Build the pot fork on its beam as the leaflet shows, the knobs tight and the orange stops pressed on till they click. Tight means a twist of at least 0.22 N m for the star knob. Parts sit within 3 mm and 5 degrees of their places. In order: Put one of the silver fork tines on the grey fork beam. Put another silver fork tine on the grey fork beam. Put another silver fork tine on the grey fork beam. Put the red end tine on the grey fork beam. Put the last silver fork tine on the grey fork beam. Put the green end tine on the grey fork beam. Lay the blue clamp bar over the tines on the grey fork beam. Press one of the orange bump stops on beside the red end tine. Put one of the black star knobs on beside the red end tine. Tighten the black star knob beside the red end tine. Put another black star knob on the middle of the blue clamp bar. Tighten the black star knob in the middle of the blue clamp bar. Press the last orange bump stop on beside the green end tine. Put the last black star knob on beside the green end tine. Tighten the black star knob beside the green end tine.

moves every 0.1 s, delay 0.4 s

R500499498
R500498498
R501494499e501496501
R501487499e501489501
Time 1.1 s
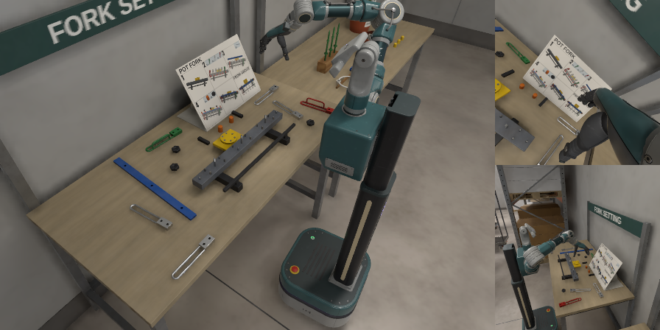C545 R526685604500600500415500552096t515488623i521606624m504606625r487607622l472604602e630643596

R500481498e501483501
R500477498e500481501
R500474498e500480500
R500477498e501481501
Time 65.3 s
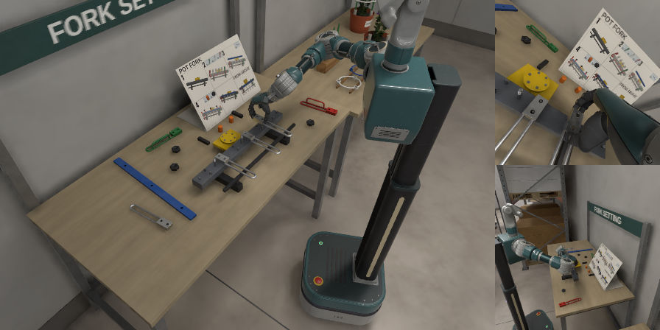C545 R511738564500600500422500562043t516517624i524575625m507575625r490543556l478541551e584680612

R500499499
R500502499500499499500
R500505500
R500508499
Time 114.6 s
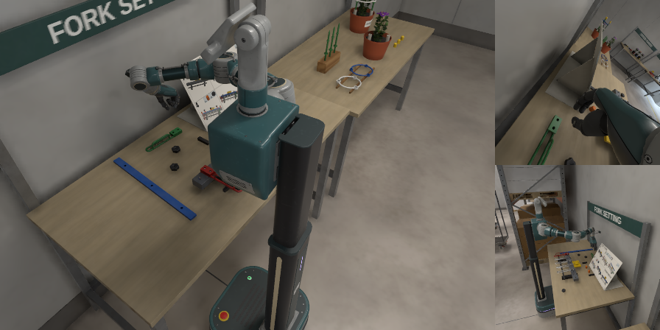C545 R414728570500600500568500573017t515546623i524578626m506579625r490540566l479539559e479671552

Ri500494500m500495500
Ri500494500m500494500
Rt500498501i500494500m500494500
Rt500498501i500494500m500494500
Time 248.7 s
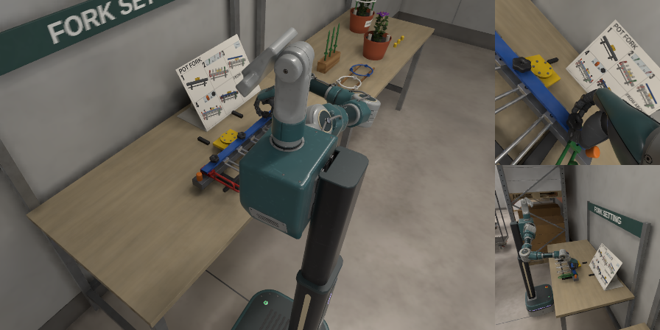C545 R517738573500600500407500538027t514525624i524567625m506567625r490544556l478542551e594685505

Ri500502500m500502500
hold
Rt501499500r500499502l500499501
Rt501500500i500501500m500501500r500496504l501497503
Rr500499505l500499504
Rt501500500r500497505l501499503
Rr500500506l501500506
hold
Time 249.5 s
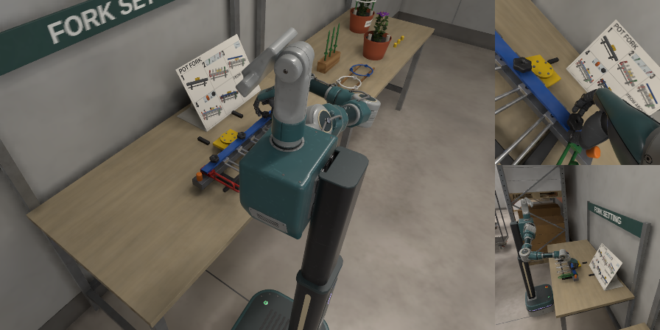C545 R517738573500600500407500538034t514522625i524570625m506571625r490543557l478541551e594685505

Rt500498500i500503500m500502500
R496499501t500494500i500506500m500506500r500500502
R493499503t500498500i500502500m500502500
R493497505501500500500t500494500i500506500m500506500e499472513
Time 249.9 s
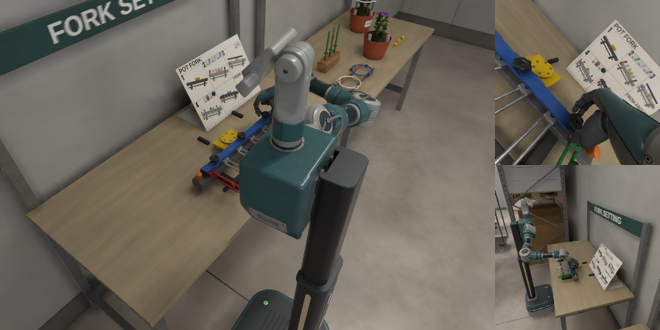C545 R517738573500600500407500538034t515522625i524571625m506571625r490540564l479539557e594685505

R491498503t500492500i500508500m500508500e498453519
R486500496t499493499e495459517
R484500491i500504500m500504500e494476511
R483500493e491482511
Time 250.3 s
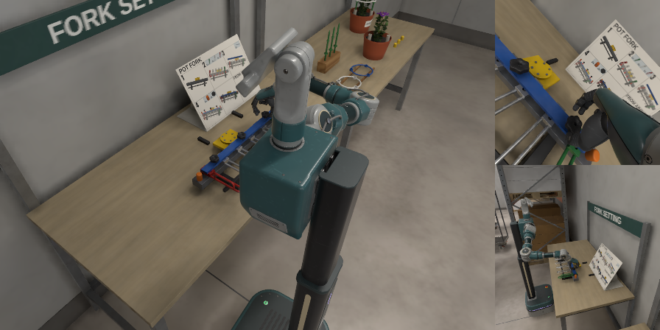C545 R515738574500600500407500538044t515516625i524575625m506575625r490540566l479539559e593684506

R482499499t503506500e486482514
R483498507t501509500e483480516
R488499514t498511500
R496499518t493512500
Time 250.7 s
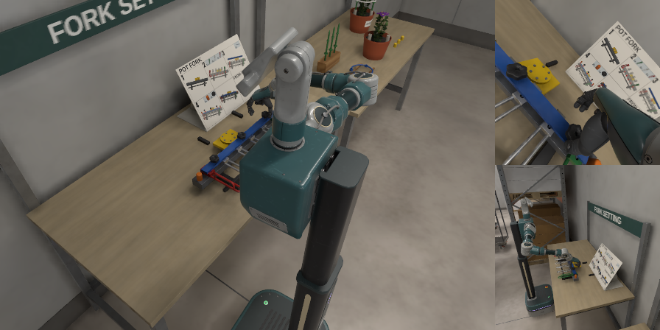C545 R510738573500600500407500538065t515502624i524583625m506583625r490540566l479539559e592667513

R505499518t490511500
R514501513t488504500
R519500505t490499500e505499498
R520499496t493495500e511500494
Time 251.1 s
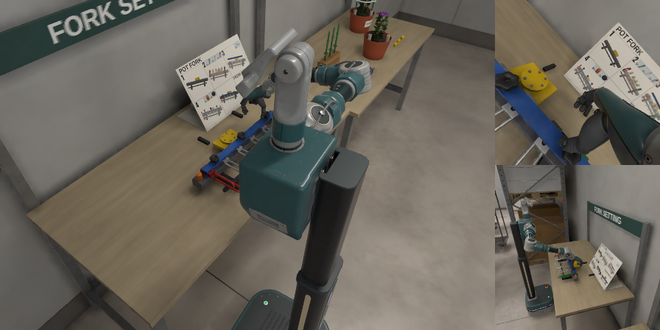C545 R504738576500600500408500538059t524509624i524583625m506583625r490540566l479539559e586662518

R518500488500500500500t497492500e514502491
R512500483t501490501e514503490
R505499480t504489501e511502492
R497499480t508491501e506499496
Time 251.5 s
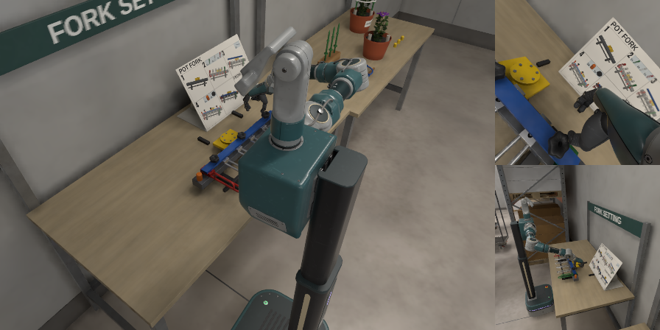C545 R509738581500600501407500538048t511520624i524583625m506583625r490540566l479539559e585660519

R490500483t511496501
R484499491t512500501
R482498499t510505501
R484498507t506509501
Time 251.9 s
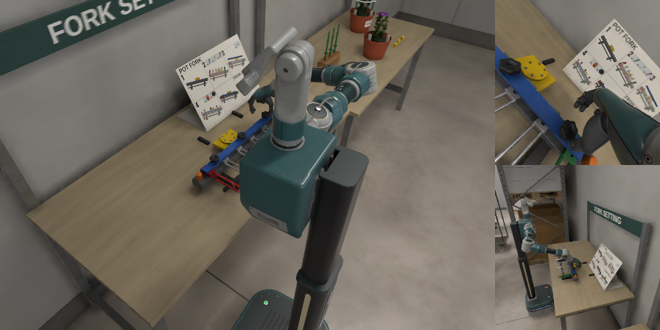C545 R513739576500600501407500538059t505509623i524583625m506583625r490540566l479539559e591661515

R489499513t502512500
R497499516t497513500
R506499516t494511500
R514500513t492505500
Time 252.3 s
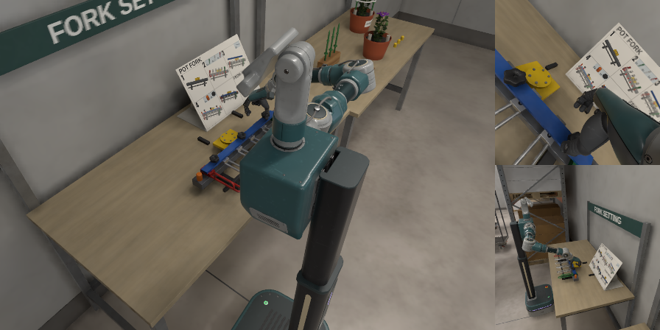C545 R507739573500600500407500538067t519500624i524583625m506583625r490540566l479539559e589660516

R520500507t490500500
R522501498t489495500
R520501489t491490501
R514501482t496486501
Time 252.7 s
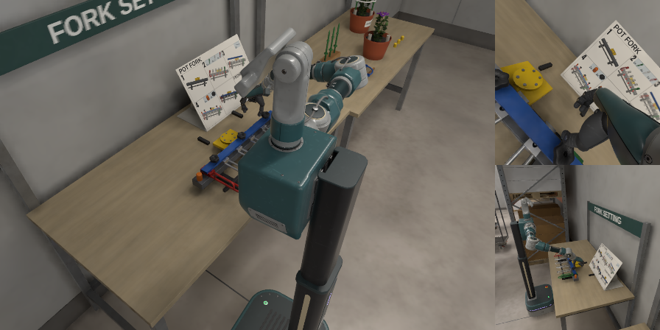C545 R505738579500600500408500538050t524518624i524583625m506583625r490540566l479539559e583659520

R506500479t501484501
R497500479t507487501
R489499483t510492501
R484499491t511498501
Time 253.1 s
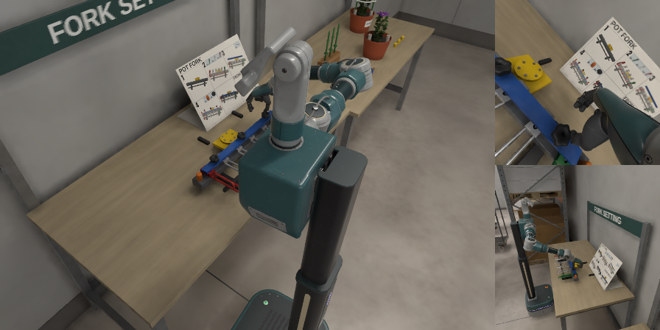C545 R512739580500600501407499538047t508521623i524583625m506583625r490540566l479539559e587659517

R482499499t510504501
R484499507t507508500
R489499513t503512500
R497499517t498513500
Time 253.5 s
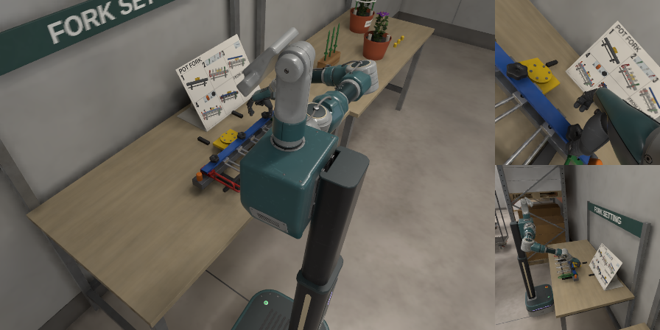C545 R510739573500600501407500538067t510501624i524583625m506583625r490540566l479539559e591660515

R505499518t495512500
R514500513t493506500
R520500506t490501500
R522500498t489496501
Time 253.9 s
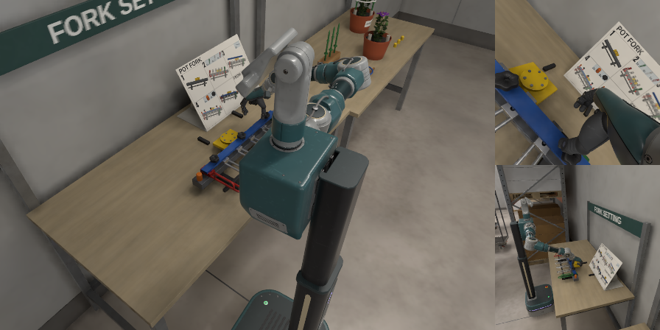C545 R504739576500600500408500538062t525506624i524583625m506583625r490540566l479539559e585659519

R521501490t490490501
R515501483t494486501
R508501479t500484501
R498500479t506486501
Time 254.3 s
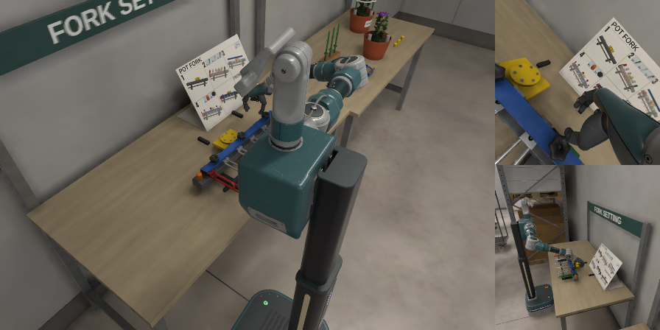C545 R507739581499600501408499538045t519523623i524583625m506583625r490540566l479539559e584658520

R489499482t509491501
R484499490t511497501
R482499499t510503501
R485498507t508508501
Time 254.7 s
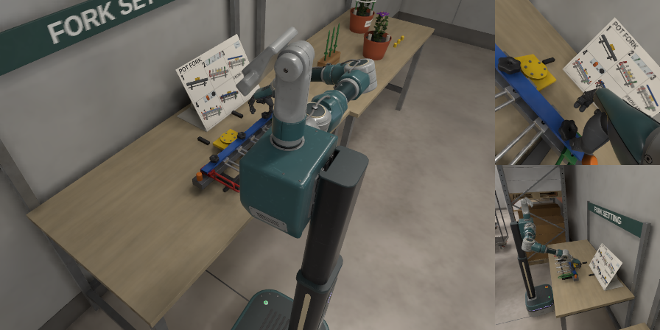C545 R513739576500600501407500538058t505510623i524583625m506583625r490540566l479539559e590659516

R489498513t503512500
R497498517t498514500
R505498518t495514500
R514500514t493508500
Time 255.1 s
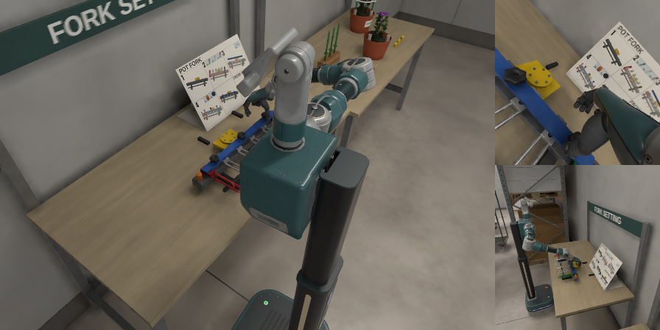C545 R507739573500600500407500538069t518498624i524583625m506583625r490540566l479539559e588659517

R520501508t490502500
R522501498t488496501
R520501490t488490501
R514501483t492485501
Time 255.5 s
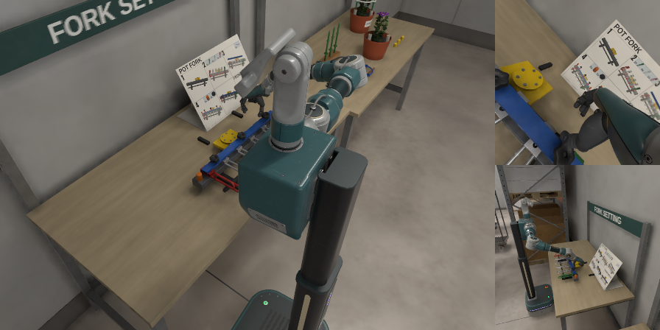C545 R504739579500600500408500538052t525516624i524583625m506583625r490540566l479539559e583658520

R507501479t499483501
R498500479t505485501
R490499482t509490501
R484499490t511496501
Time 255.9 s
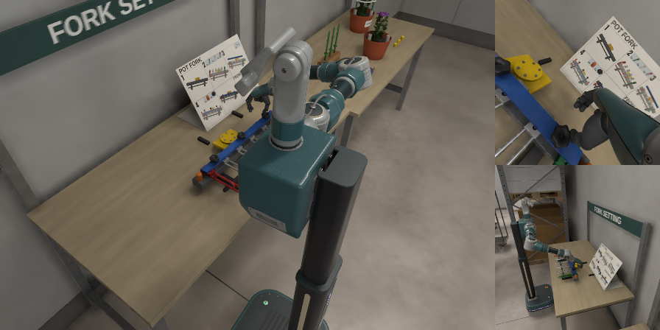C545 R511739580500600501408499538045t509522623i524583625m506583625r490540566l479539559e586658518

R482499496t511503501
R484498495t509508501
R491498491t505511501
R507498488t501512500
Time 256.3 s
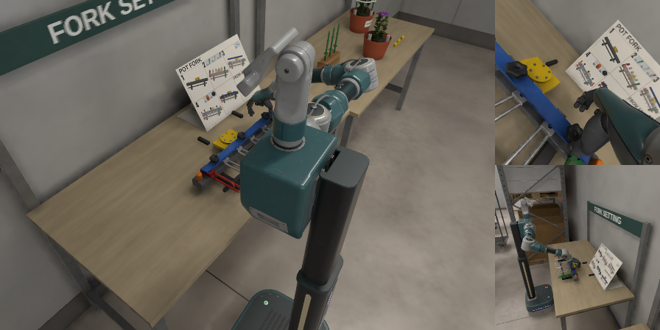C545 R511740573500600501407500538067t508501623i524583625m506583625r490540566l479539559e590658516

R525499489t498505500e520503484
R532498501t496502500e517506486
R529499512
R516500511
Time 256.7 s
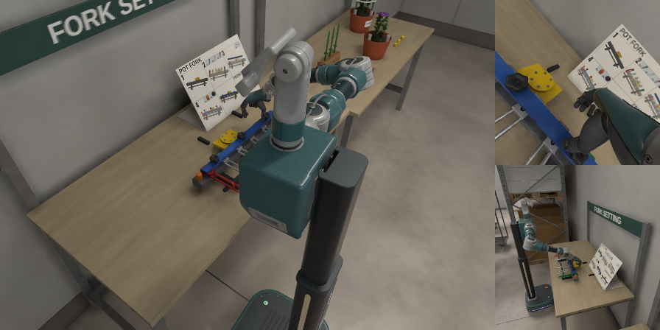C545 R505740570500600500407500538061t519507625i524583625m506583625r490540566l479539559e587658517

R505500504
hold
hold
hold
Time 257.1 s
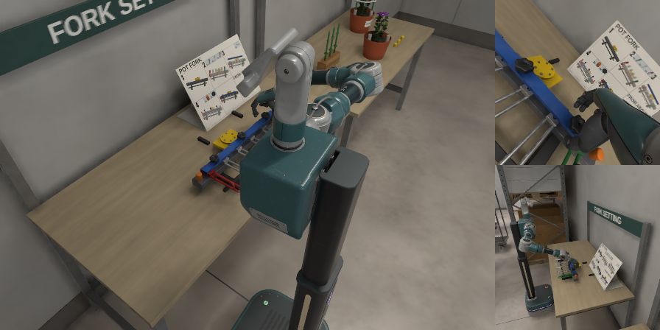C545 R517740573500600501408499538057t515510625i524583625m506583625r490540566l479539559e594660512

hold
R500499499500491500500
R500498499500481500500
R500498499500478500500
R500498499499481500500t500502500i500497500m500497500
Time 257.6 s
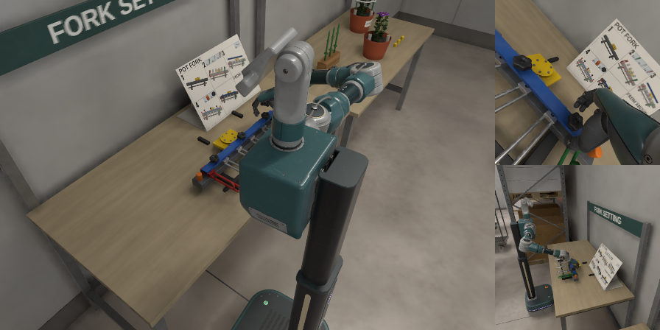C545 R517740573500600501407500538057t515511625i524583625m506583625r490540566l479539559e594660512

R500498498500488500500t500504500i500495500m500495500
Rt500504500i500495500m500495500
Rt500504500i500495500m500495500
Rt500504500i500495500m500495500
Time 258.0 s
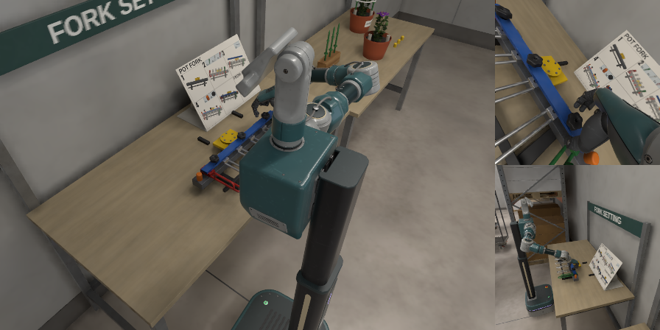C545 R517739573500600500402500518057t515511625i524583625m506583625r490540566l479539559e591660514

Rt500504500i500495500m500495500
Rt500504500i500495500m500495500
Rt500504500i500495500m500495500
Rt500505500i500495500m500495500
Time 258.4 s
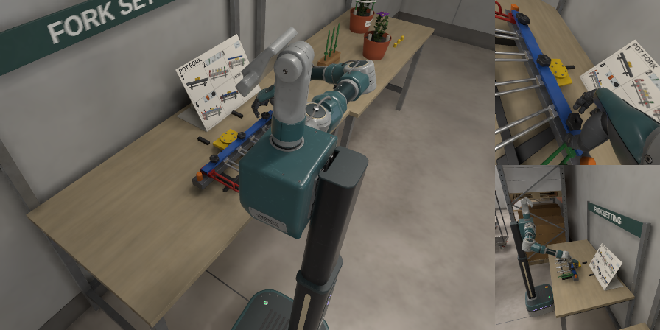C545 R517739573500600500400500507048t515514625i524577625m506577625r490540566l479539559e590660516

Rt500505500i500495500m500495500
Rt500505500i500494500m500494500
Rt499505500i499500500m500500499
Rt500502499i499498499m500498499
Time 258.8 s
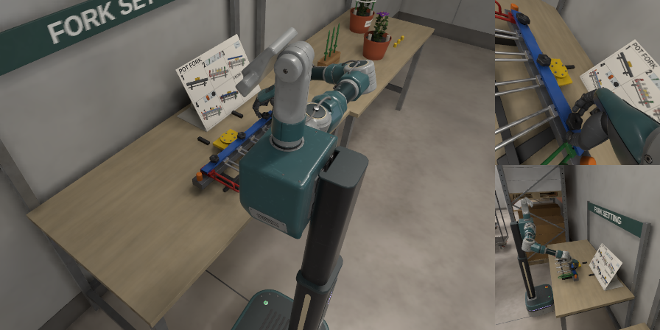C545 R517739573500600500400500507037t515519625i524571625m506571625r490540566l479539559e590660516

Rt501519495i499490497m500491496r500500498l500500499
Rt503534487i498481494m499482493r500500497l500500497
Rt505543480i497475491m499476489
Rr500500497
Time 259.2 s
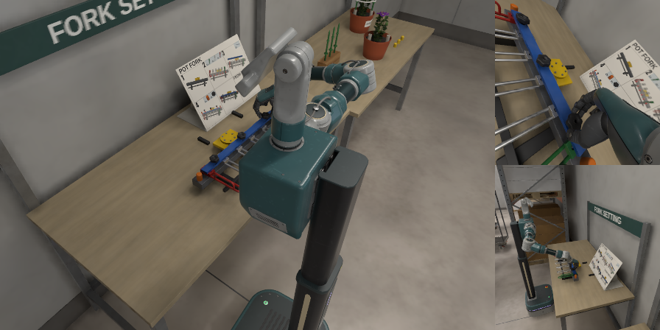C545 R517739573500600500400500507029t515523625i524568626m506568626r490540566l479539559e590660516

Rt505543480r500500497l501501498
R501499498500502500500l501501498
R501499498500509500500r500500497l501501498
R501499498500517500500l500500498
R502500498500525500500t506543479r500501497l500500498
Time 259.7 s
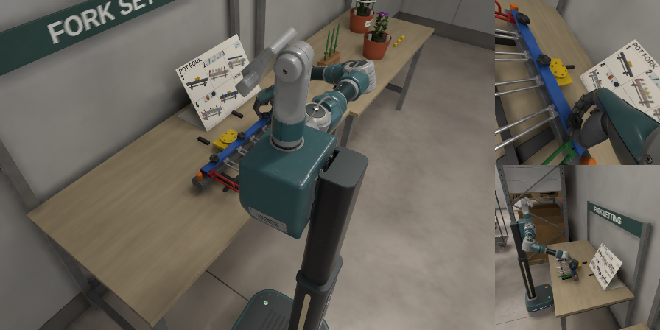C545 R517739573500600500400500507025t515526624i524567625m507567625r490540563l479539557e590660516

R502500499500529500500
R502500499500530500500r500501498l500501498
R502500499500529500500e505497495
R501500499500529500500t509542479r500501498
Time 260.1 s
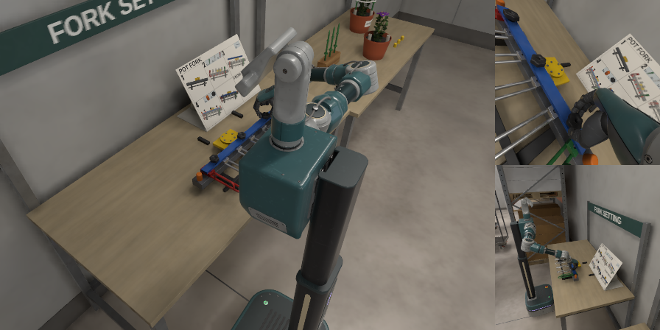C545 R517739573500600500402500520025t514526624i524566625m507567625r490540560l479541554e592660514

R502500499500529500500
R502500499500530499500t513542479m497474488r499501499
R502500499500531499500
R502500499500532499500
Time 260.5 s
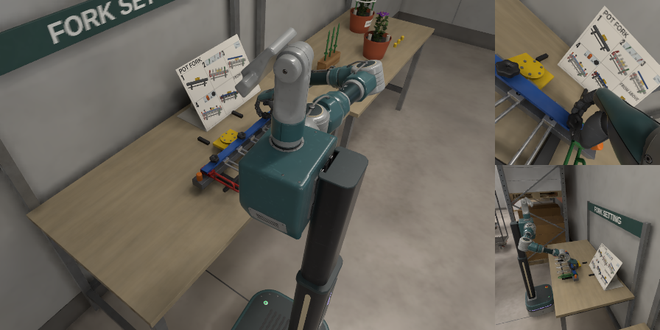C545 R517739573500600500418500557025t511527624i525565625m508568625r490541557l479541552e595658511

R502500499500532500500t517542479m496473487r500501500
R503500499500533499500
R502499499500533499500t521542479m497475488
R502499499500529499500m500478489
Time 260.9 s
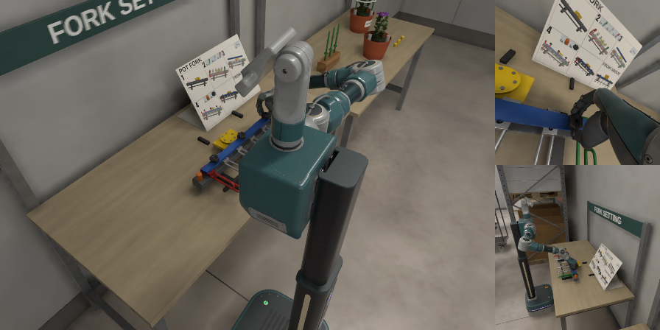C545 R517739573500600500449500586024t508527623i525564625m509569625r490542556l478541551e595658512

R502499499500524499500t522542478i494479491m502480490
R501499499500517499500
Rt524542478i494478491m499480490
hold
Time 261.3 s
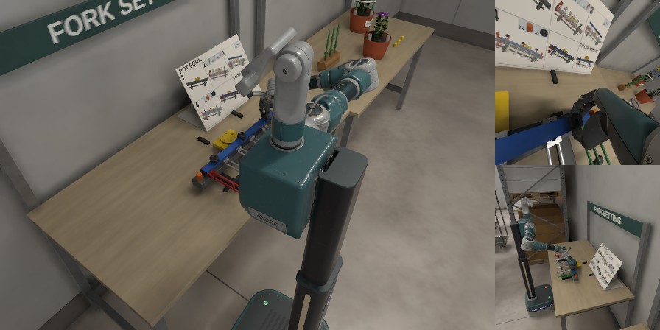C545 R517739573499600500491500600020t506529623i526563625m503565624r490543556l478541551e590658516

hold
Rt523541480m499481491
Rt513521494i497489496m500490496
Rt501500500i501500500m501500500
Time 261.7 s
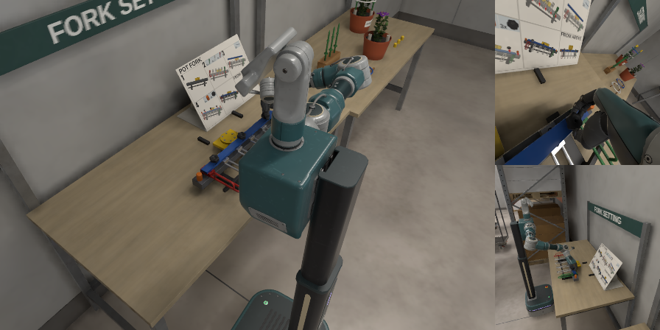C545 R518739573500600500514500599020t505529623i525564625m507564624r490543556l478541551e586658519

Rt500499500i500501500m501501500
R501499498500502500500t501498500i500502500m501501500
Rt502498500i499502500m500502500
Rt502497500i500503500m500503500
Rt506490501i499509500m500509500r500499504l500499503
